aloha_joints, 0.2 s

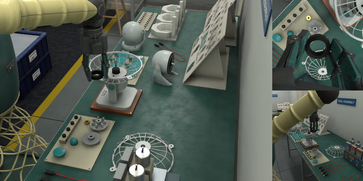R joints 136 38 59 122 121 73 -48, 572 -91 237, 0 0 -100, 89 46 0, 45. Torso joints 529. Base. Camera 858 -1042 844, -13 81 -57, 99 15 -1
[2.377, 0.658, 1.025, 2.132, 2.111, 1.282, -0.833, 0.40, 0.529, 0.000, 0.000, 0.000]

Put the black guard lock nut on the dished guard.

[2.346, 0.578, 1.059, 2.084, 2.126, 1.268, -0.853, 0.31, 0.529, 0.000, 0.000, 0.000]
